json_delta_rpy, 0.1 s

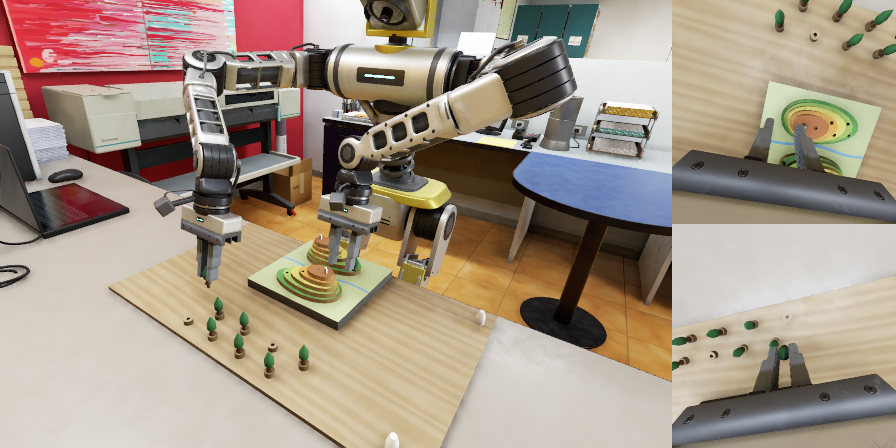R 531 -105 105, 20 0 -98, 1 -100 0, 15. L 364 85 122, 20 0 -98, 0 -100 0, 29. Base. Camera 894 417 496, -76 -50 -43, -56 82 4

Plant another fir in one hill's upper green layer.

{"right": {"position": {"x": -25.7, "y": 6.9, "z": 6.4}, "grip": 0.07}, "left": {"position": {"x": 26.9, "y": 6.3, "z": -6.5}}}
